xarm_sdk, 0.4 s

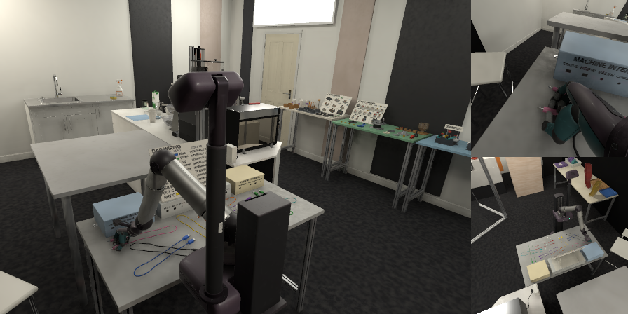R 592 267 -4, 3 47 -88, 100 -7 0, 1, tips 18 34 106, 19 56 107, 7 43 67, -10 40 60, -21 39 54. Base. Camera -643 564 901, 73 -59 -34, -61 -79 4
arm.set_servo_cartesian([592.1, 266.7, -3.6, -179.8, -27.9, 86.0])
arm.set_gripper_position(4)
arm.move_thumb(17.9, 34.3, 106.1)
arm.move_index(18.7, 56.2, 107.3)
arm.move_middle(6.6, 43.5, 67.4)
arm.move_ring(-9.5, 39.6, 59.8)
arm.move_little(-20.9, 39.3, 54.1)
base.move(0.0, 0.0, 0.0)

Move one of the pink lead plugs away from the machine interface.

arm.set_servo_cartesian([591.3, 267.0, 0.5, -179.8, -27.9, 86.0])
arm.set_gripper_position(1)
arm.move_thumb(18.3, 39.1, 104.0)
arm.move_index(19.4, 52.1, 105.2)
arm.move_middle(6.6, 43.5, 63.4)
arm.move_ring(-9.5, 40.6, 57.0)
arm.move_little(-21.0, 40.3, 51.4)
base.move(0.0, -0.2, 0.0)
